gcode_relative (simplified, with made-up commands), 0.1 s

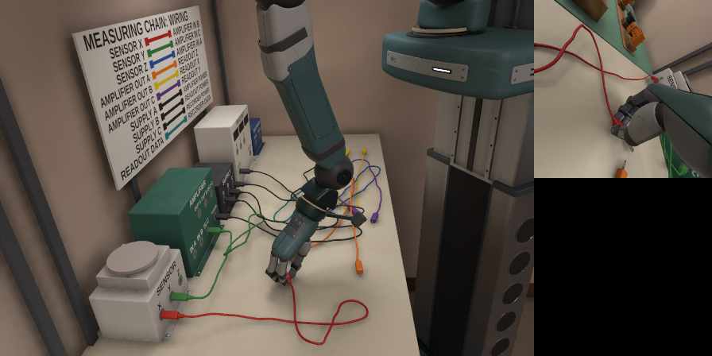R 430 26 17, 7 -20 -98, 95 32 0, 8, tips 16 37 123, 23 61 125, 6 60 124. Base. Camera 659 647 567, -28 -85 -44, -93 35 -9

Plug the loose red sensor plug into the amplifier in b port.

G91 G1 X0.0 Y0.0 Z0.0 A0.0 B0.0 C0.0 S30.7
M100 (thumb) 0.0 -2.4 0.0
M100 (index) 0.7 1.0 0.0
M100 (middle) -0.7 2.2 -0.1
